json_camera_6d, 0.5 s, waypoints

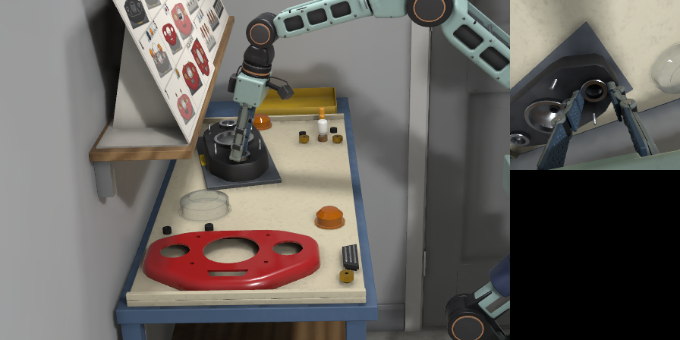R -35 -52 1933, -20 87 44, -23 40 -89, 44. Base. Camera 809, -5 -92 -40
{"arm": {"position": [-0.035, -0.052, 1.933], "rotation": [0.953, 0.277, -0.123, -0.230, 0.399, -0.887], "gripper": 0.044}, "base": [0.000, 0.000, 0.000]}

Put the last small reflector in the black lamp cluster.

{"arm": {"position": [-0.035, -0.052, 1.933], "rotation": [0.953, 0.276, -0.124, -0.231, 0.397, -0.888], "gripper": 0.055}, "base": [0.000, 0.000, 0.000]}
